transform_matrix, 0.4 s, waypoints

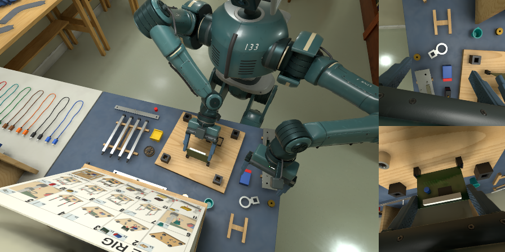R 447 47 98, 63 10 -77, -16 99 0, 89. L 454 280 182, 26 -1 -97, -1 -100 1, 108. Base. Camera 697 226 805, -40 -33 -86, -55 83 -6
right matrix: -0.757 -0.158 0.635 0.447 -0.122 0.987 0.100 0.047 -0.642 -0.001 -0.766 0.098; gripper: 0.089
left matrix: 0.966 -0.012 0.260 0.454 -0.010 -1.000 -0.008 0.280 0.260 0.005 -0.966 0.182; gripper: 0.108
base: 0.000 0.000 0.000

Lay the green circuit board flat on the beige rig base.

right matrix: -0.756 -0.157 0.635 0.447 -0.121 0.988 0.100 0.047 -0.643 -0.001 -0.766 0.089; gripper: 0.079
